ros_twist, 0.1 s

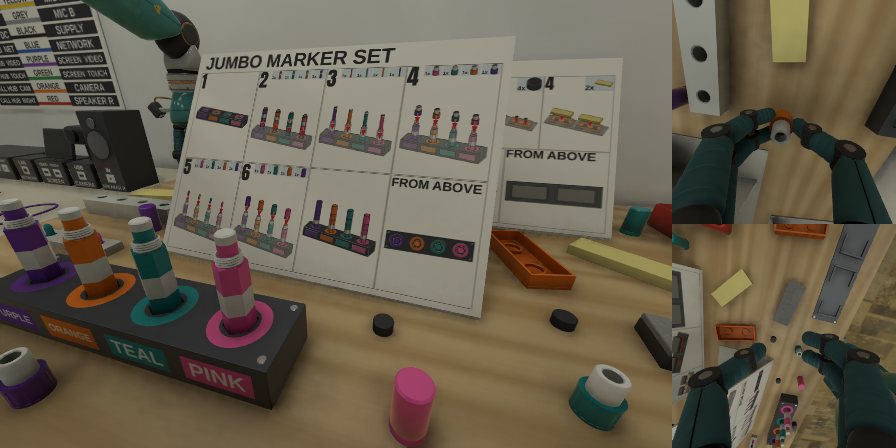R 504 -73 242, 0 0 -100, -76 -65 0, 39, tips 0 -29 145, 12 28 146, -12 28 146. L 432 635 68, 0 0 -100, 86 51 0, 16, tips 0 16 145, 12 -17 146, -12 -16 146. Base. Head 40 25. Camera 174 59 204, 70 58 -42, 64 -77 0

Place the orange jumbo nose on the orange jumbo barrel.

right_twist: {linear: {x: 0.000, y: 0.000, z: 0.000}, angular: {x: 0.00, y: 0.00, z: 0.00}}
right_gripper: {position: 0.039}
right_thumb: {thumb_x: 0.000, thumb_y: 0.000, thumb_z: 0.000}
right_index: {index_x: 0.000, index_y: 0.000, index_z: 0.000}
right_middle: {middle_x: 0.000, middle_y: 0.000, middle_z: 0.000}
left_twist: {linear: {x: -0.047, y: -0.067, z: 0.187}, angular: {x: 0.00, y: 0.00, z: 0.00}}
left_gripper: {position: 0.001}
left_thumb: {thumb_x: 0.000, thumb_y: 0.000, thumb_z: 0.000}
left_index: {index_x: 0.000, index_y: 0.000, index_z: 0.000}
left_middle: {middle_x: 0.000, middle_y: 0.000, middle_z: 0.000}
cmd_vel: {linear: {x: 0.000, y: 0.000}, angular: {z: 0.00}}
head: {pan: 0.00, tilt: 0.00}
